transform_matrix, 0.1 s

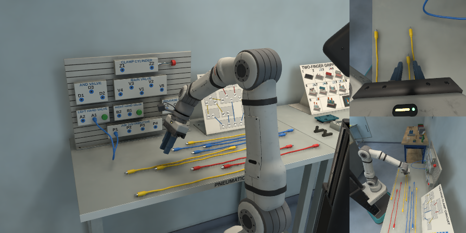R 417 -259 88, 36 27 -89, 61 -79 0, 27. Base. Camera 149 679 606, 22 -90 -37, -97 -24 0
matrix: 0.705 0.608 0.364 0.417 0.543 -0.794 0.274 -0.259 0.455 0.005 -0.890 0.088; gripper: 0.027
base: 0.000 0.000 0.000

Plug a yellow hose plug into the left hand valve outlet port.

matrix: 0.705 0.612 0.359 0.416 0.546 -0.791 0.276 -0.259 0.453 0.001 -0.892 0.087
